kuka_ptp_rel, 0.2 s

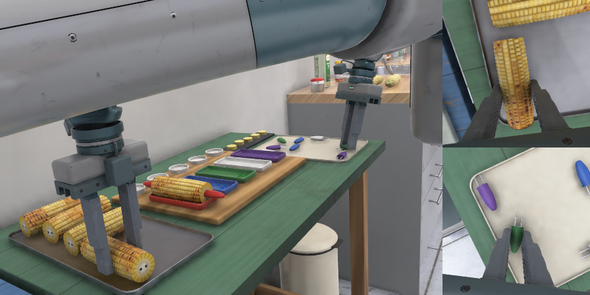R joints 82 93 -102 135 -101 61 168, 374 -408 19, 14 22 -97, 83 -56 0, 18. L joints 78 61 -89 124 -100 86 59, 481 314 29, 0 0 -100, -8 -100 0, 44. Torso joints 705. Base. Camera 23 654 321, 57 -78 -25, -82 -57 -10

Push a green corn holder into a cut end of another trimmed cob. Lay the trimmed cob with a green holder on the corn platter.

R: PTP_REL {A1 0.41, A2 0.12, A3 0.54, A4 -0.17, A5 1.45, A6 0.73, A7 -2.65}
R: GRIP(0.1)
L: PTP_REL {A1 0.31, A2 0.07, A3 0.19, A4 0.19, A5 0.36, A6 0.32, A7 0.07}
L: GRIP(34.4)
